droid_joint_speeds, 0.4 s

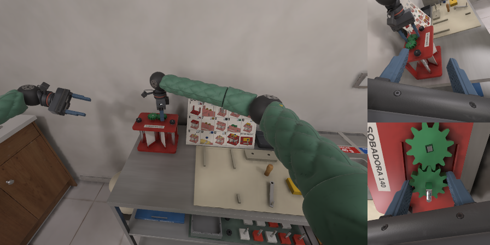R joints 80 23 -81 77 79 -93 -35, 919 -44 1061, 0 0 -100, 100 -3 0, 57. L joints 75 56 -75 82 152 -73 62, 854 301 1197, -11 -95 -31, -79 27 -55, 65. Torso joints 789. Base. Camera 154 -13 1564, 79 -16 -59, -20 -98 0

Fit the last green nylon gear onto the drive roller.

[0.00, 0.00, 0.00, -0.01, 0.00, 0.00, 0.00, 0.38, 0.00, 0.00, 0.00, 0.00, 0.00, 0.00, 0.00, 0.41, 0.000, 0.000, 0.000, 0.000]
